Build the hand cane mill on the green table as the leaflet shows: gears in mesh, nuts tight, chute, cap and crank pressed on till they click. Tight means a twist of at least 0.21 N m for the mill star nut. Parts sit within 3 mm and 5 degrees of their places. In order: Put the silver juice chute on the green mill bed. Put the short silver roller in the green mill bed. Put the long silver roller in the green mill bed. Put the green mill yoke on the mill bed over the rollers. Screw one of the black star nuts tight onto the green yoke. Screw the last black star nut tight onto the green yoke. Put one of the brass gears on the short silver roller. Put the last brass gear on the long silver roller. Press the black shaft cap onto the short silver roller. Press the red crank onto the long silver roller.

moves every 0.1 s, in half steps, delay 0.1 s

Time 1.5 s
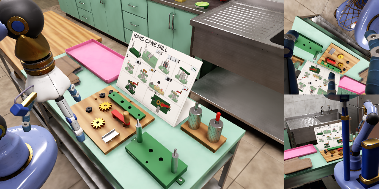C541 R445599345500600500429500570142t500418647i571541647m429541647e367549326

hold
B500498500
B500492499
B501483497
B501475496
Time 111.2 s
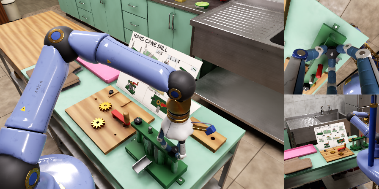C541 R518647355500600500423500436023t500481647i517510646m483510646e444569384

R500500500499488502500t500498500i501501500m498501500
R500500500499448502500t500498500i502502500m498501500
R500500500500406500500t500494500i506503500m495503500e499468478
R501498498501386498500t500493500i508504500m494503500
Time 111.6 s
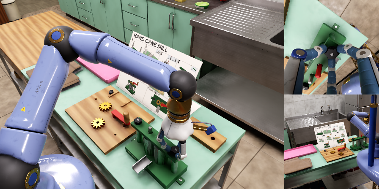C541 R518648355499600500434499425027t500479647i518511646m481511646e444568383

R501498498500384500500t500494500m495503500
R500496500500384500500i503501501m497501500e500462464
R500496500500384500500i500500501
R498498499500384500500
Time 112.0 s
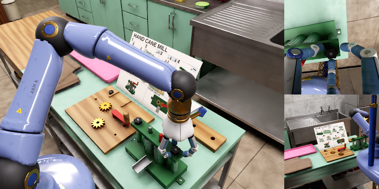C541 R518647355500600500514500401042t500472647i526515646m476514646e444559376

R500498500500384500500e505464461
R500498500500384500500
R500498500500386500500
R500498500500386500500e506472458
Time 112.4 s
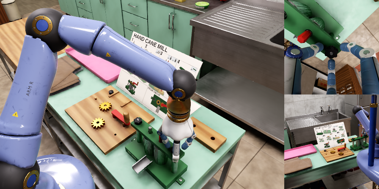C541 R518647355500600500590499456042t500471647i525515647m475514646e445549365

R500498500500384500500
R500500500500384500500
R500500500500386500500e510482465
R500500500500386500500
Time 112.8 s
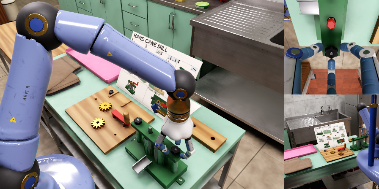C541 R518647354501600500592499540041t500471647i525515647m475514646e447544356

R500500500500384500500
R499500497500384500500
R499500497500384500500e507492473
R500500500500386500500
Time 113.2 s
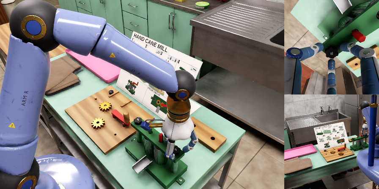C541 R518647354500600501528499596041t500471647i525515647m475514646e449541349

R499500502500384500500
R500500500500384500500
R500500500500384500500
R500500500500384500500e506496483
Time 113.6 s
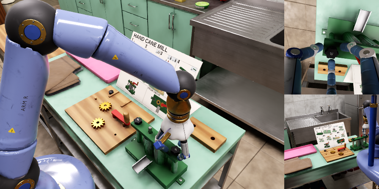C541 R518647355500600501445499584041t500471647i525515647m475514646e451540343

R500500500500392500500t500504500i497498500m502499500
R500500500500430500500t500506500i495497500m504498500
R501500498500472500500t500506500m504498500
Rt500506500i495497500m504498500
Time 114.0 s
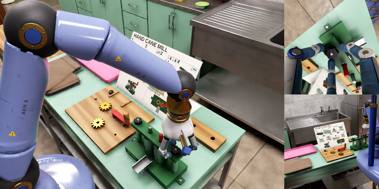C541 R518647355499600500407499536036t500475647i523513647m477513646e452540341

R500500500500500500500m504498500
Rt500501500i499499500m501500500
Rt500505498i494496497m505497498
R500500500500508500500t500501500i499499500m502499500
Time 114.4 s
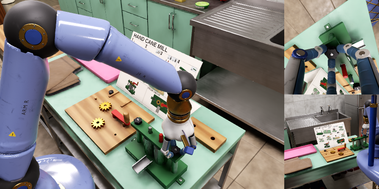C541 R518647355499600500406499533026t500480647i518511647m481511646e452540340

R500500500500548500500
R499498502500592500500t500499500m501499501
R497500501500612500500i499500500
R498500499500616500500e491506527
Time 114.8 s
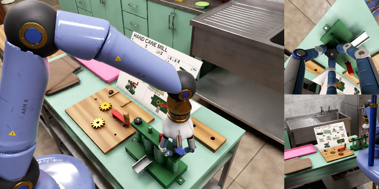C541 R518647355500600501430499571025t500479647i519509647m483511647e451540343

R501500498500618500500t500501499i498501499
R500500500500616500500t500502499m501498499
R500500500500616500500i497500499
R500500500499616502500e492512535
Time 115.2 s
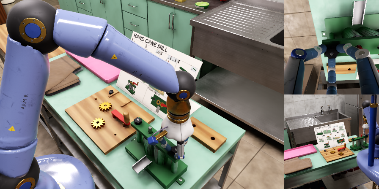C541 R518647355500600501499499600026t500479647i518510647m482511647e449541347

R500500500499616502500m502498499
R502500501500616500500t500502499m502497499
R500500500500616500500e490516537
R500500500500618500500t500503499
